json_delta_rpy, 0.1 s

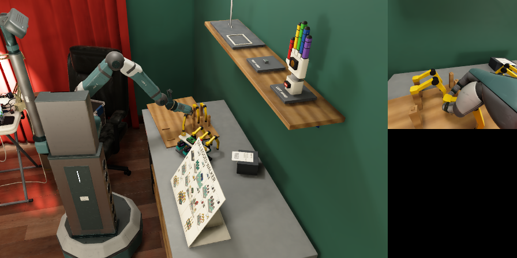R 241 -628 103, 55 -29 -78, -44 -90 2, 8, tips 15 29 125, 15 60 126, 7 45 64. Base. Camera -1552 -529 1258, 81 -6 -58, -7 -100 0

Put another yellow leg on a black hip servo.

{"arm": {"position": {"x": -0.6, "y": -1.3, "z": 0.1}, "rotation": {"roll": -0.6, "pitch": -1.2, "yaw": -0.9}, "grip": 0.00}}
